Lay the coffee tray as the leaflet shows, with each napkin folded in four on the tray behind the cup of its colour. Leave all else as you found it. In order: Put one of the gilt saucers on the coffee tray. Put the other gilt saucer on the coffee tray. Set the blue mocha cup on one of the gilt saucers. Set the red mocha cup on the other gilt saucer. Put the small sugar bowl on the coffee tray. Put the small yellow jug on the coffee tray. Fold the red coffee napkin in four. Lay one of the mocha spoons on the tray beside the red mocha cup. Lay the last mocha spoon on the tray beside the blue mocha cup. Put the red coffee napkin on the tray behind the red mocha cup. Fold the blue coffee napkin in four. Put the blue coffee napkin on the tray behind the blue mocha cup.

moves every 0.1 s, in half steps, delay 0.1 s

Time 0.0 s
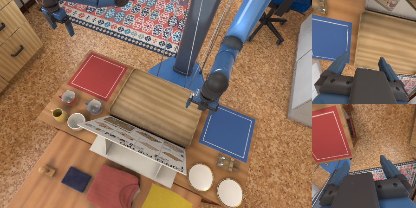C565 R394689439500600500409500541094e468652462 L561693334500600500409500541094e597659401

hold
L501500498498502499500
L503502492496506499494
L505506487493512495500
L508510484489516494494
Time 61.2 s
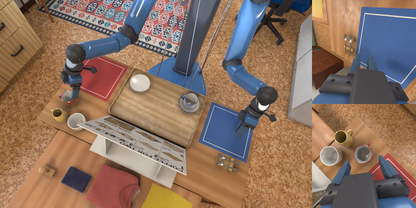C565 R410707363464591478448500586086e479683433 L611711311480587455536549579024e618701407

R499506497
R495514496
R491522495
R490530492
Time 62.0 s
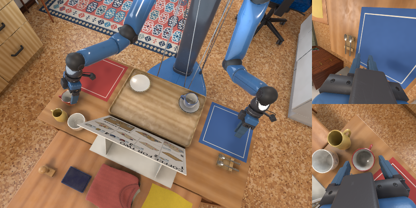C565 R405719360464591478448500586086e478682432 L611711311480587455536549579024e618701407

R489528494
R491522495
R495516496
R496510499
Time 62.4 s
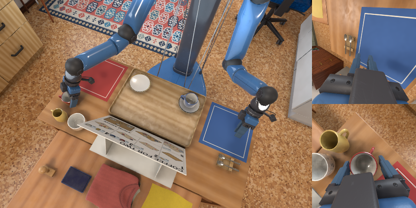C565 R403725358464591478448500586086e477681431 L611711311480587455536549579024e618701407

R498506499
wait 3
R500500500500500500484
hold
R500498500
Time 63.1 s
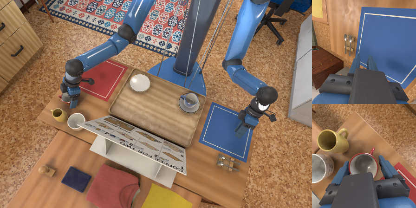C565 R403725358464591478448500586086e477681431 L611711311480587455536549579024e618701407

hold
hold
hold
R500500500500500500490
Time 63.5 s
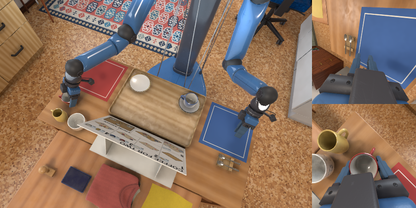C565 R403725358464591478448500586072e477681431 L611711311480587455536549579024e618701407

R500500500500500500490
R500500500500500500490
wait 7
R500486500
R501474503
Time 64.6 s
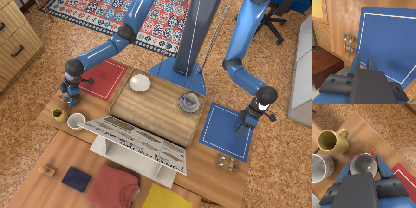C565 R403725358464591478448500586071e477681431 L611711311480587455536549579024e618701407

R512464508
R526462518
R546464527
R563470533500502500500
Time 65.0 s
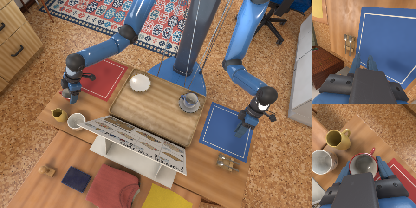C565 R409717362464590478448500586071e480685434 L611711311480587455536549579024e618701407

R571480534501504498500
R572486530503506499500
R575494527502508501500
R578498526500508500500
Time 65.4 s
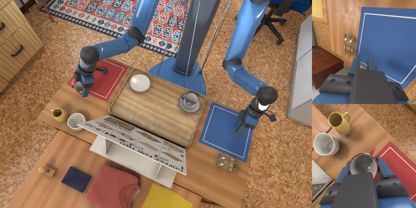C565 R425713368463591480452500588071e490692440 L611711311480587455536549579024e618701407

R579500524500508500500
R577500523501510498500
R577502523501510498500
R577502523500510500500
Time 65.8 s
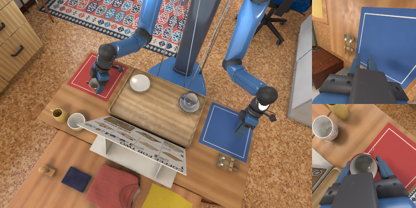C565 R442713373462591482458500591071e499697446 L611711311480587455536549579024e618701407

R577502521500510500500
R577500521500510500500
R577500521502508501500
R577500521501508498500
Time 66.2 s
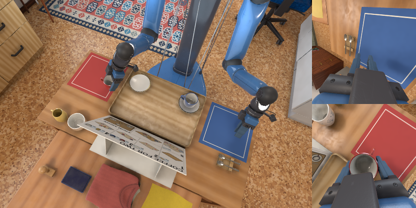C565 R459713378460590485465500594071e507701452 L611711311480587455536549579024e618701407

R577500523501510498500
R577502523500510500500
R577502521500510500500
R572504519500508500500
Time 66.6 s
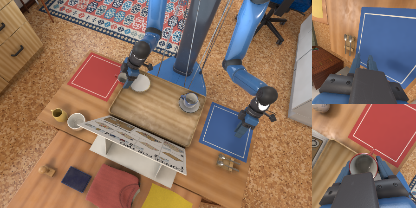C565 R476714383459590488472500596071e513702457 L611711311480587455536549579024e618701407

R543504511
hold
hold
hold
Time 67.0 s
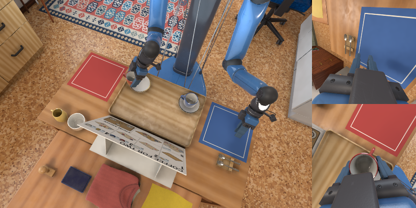C565 R482714384459590489474500596071e514703459 L611711311480587455536549579024e618701407

hold
hold
R504500501
R506502502500502500500
R509506503
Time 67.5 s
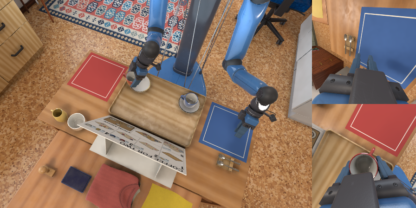C565 R482715384459590489474500597071e515703459 L611711311480587455536549579024e618701407

R513508505
R517510506
R519510507500502500500
R520512505
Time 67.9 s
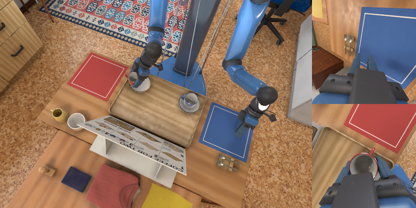C565 R486717386459590489475500597071e515703461 L611711311480587455536549579024e618701407

R520512505
R519510507501500498500
R517510506501502498500
R513508505
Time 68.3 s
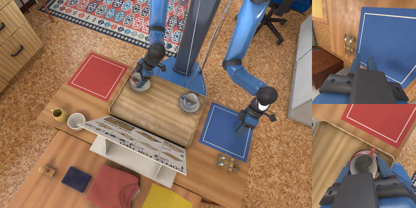C565 R490720387459591490476500597071e516704463 L611711311480587455536549579024e618701407

R509506503
R508504503
R506502500
hold
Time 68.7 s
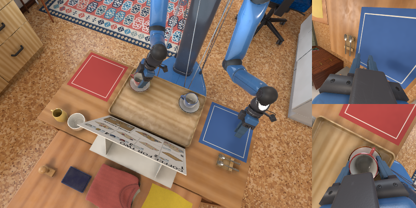C565 R492721387459591490476500597071e517704464 L611711311480587455536549579024e618701407

R502500501
hold
hold
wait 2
R500502500
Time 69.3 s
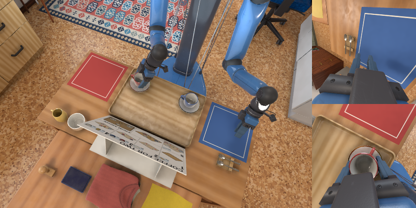C565 R492721387459591490476500597071e517704465 L611711311480587455536549579024e618701407

hold
R499502502
R499502502
R500502500
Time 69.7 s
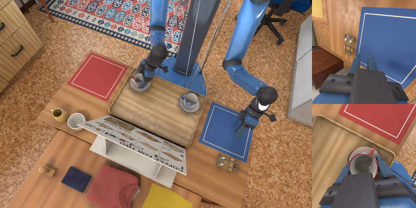C565 R492722387459591490476500597071e517704465 L611711311480587455536549579024e618701407

R500502500
R500502500
R500502500
R500498500
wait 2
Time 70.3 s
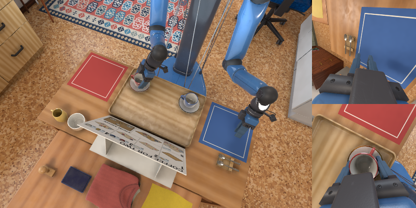C565 R492722387459591490476500597071e517704465 L611711311480587455536549579024e618701407

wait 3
R500502500
R500504500500500500514
R500502500500500500507
hold
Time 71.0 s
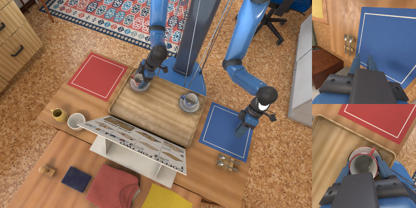C565 R492722387459591490476500597071e517704465 L611711311480587455536549579024e618701407

hold
R499502502500500500506
hold
hold
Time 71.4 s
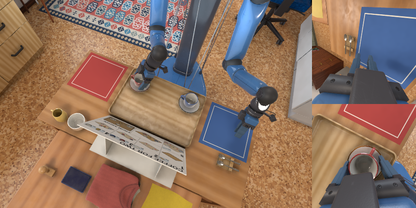C565 R492723387459591490476500597085e517704465 L611711311480587455536549579024e618701407

hold
hold
hold
hold
hold
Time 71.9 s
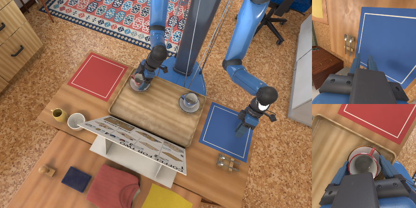C565 R492723387459591490476500597088e517704465 L611711311480587455536549579024e618701407

R502492501499500504500
R502482501499500510500
R502476501497500514500
R503470499494500517500
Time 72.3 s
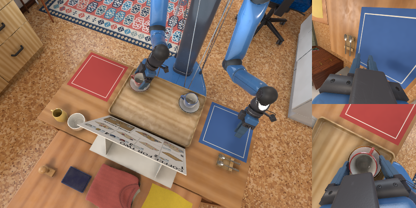C565 R492720387453588489476500597088e517704465 L611711311480587455536549579024e618701407

R503460499494498521500
R496456499494496521500
R478460490495494520500
R457468478497492514504
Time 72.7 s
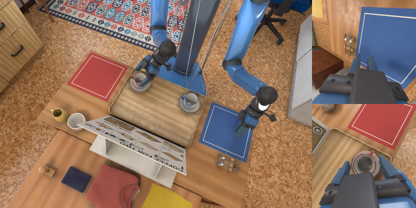C565 R490711386441579484473500596088e518704465 L612711311480587455536549579024e618701407

R441480468497492508500
R430492464499492502500
R426498465501492498500
R424496464501492498503
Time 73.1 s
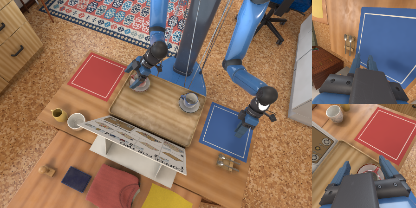C565 R475708379440578480467500595092e515703460 L611711311480587455536549579024e618701407

R426496463500492500500
R426496463500492500500
R426496463499492497500
R427496461499494497500
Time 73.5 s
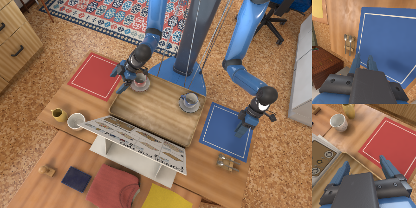C565 R459707371442578476462500592091e510701452 L611711311480587455536549579024e618701407

R429498455500494500500
R430498452501494498500
R434498447501494498500
R441500440501496498500
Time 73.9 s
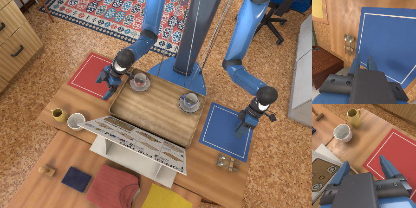C565 R443707360444579475458499591091e502696442 L611711311480587455536549579024e618701407

R445502435
R450504433499498497500
R453506430499498496500
R457504429
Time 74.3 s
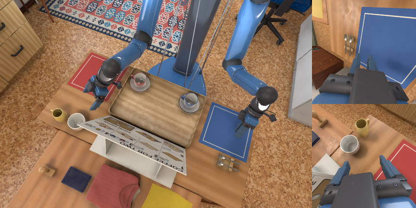C565 R431708346446580474457500590091e494688429 L611711311480587455536549579024e618701407

R462504433501500498500
R466506441501500498500
R471504449
R478502460501500498500
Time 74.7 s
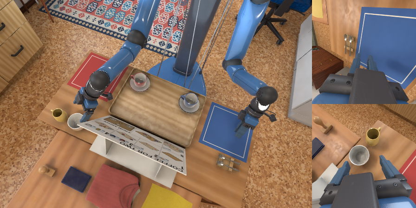C565 R423709333447581475457499590091e488677418 L611711311480587455536549579024e618701407

R485502471
R490502480499498497500
R495500490
hold
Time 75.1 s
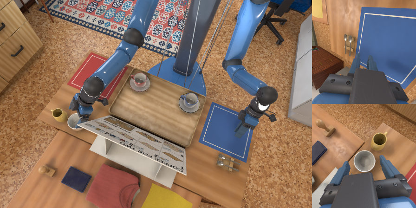C565 R420710328448582475457500590091e485671414 L611711311480587455536549579024e618701407

hold
R500504500
R498510499
R496514499
R496518499
